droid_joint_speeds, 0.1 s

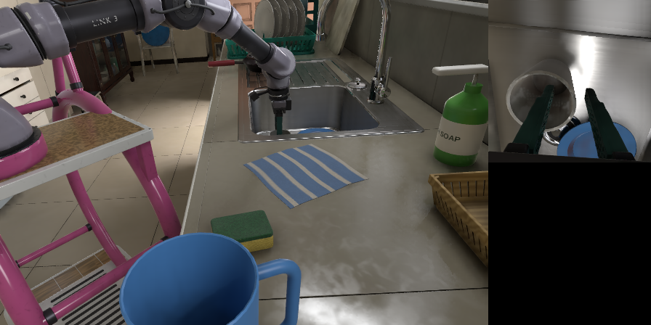R joints -83 77 2 50 -18 61 23, 304 664 796, -1 0 -100, -71 71 1, 42. Camera 976 -155 1291, -63 60 -49, 72 70 -6

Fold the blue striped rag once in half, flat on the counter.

[0.00, -0.12, 0.00, 0.09, -0.01, 0.03, -0.01, 0.48]
